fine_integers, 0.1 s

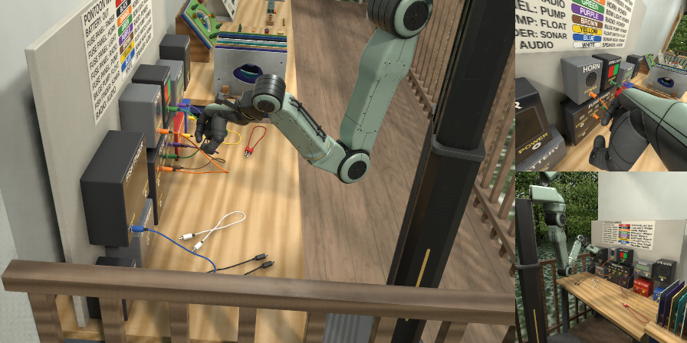R 501 186 286, 38 27 -88, 60 -80 1, 11, tips 22 35 129, 23 78 131, 8 53 90, -14 48 80. Base. Camera 80 1264 964, 20 -82 -54, -96 -28 6
50096,18607,28622,-27700,-9230,-6954,1135,2231,3511,12871,2312,7841,13091,771,5271,8959,-1357,4832,7965,0,0,0

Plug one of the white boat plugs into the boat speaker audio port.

48392,20580,23891,-26279,-11593,-6552,1165,2242,3425,12871,2312,7781,13100,768,5286,8987,-1357,4832,7977,-4,1,-1
